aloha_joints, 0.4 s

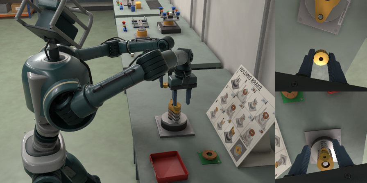R joints 122 18 -125 81 -54 74 143, 518 -101 193, 0 1 -100, -100 8 0, 47. L joints 86 25 -73 78 82 -104 134, 537 122 169, 1 0 -100, -99 14 -1, 28. Torso joints 397. Base. Camera -27 -1226 883, 27 85 -46, 95 -31 -1
[1.497, 0.429, -1.275, 1.363, 1.437, -1.808, 2.339, 0.25, 2.131, 0.311, -2.190, 1.409, -0.951, 1.290, 2.492, 0.43, 0.397, 0.000, 0.000, 0.000]

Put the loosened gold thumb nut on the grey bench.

[1.375, 0.628, -1.287, 1.476, 1.393, -1.716, 1.891, 0.00, 2.064, 0.163, -2.166, 1.282, -0.937, 1.284, 2.545, 0.43, 0.397, 0.000, 0.000, 0.000]
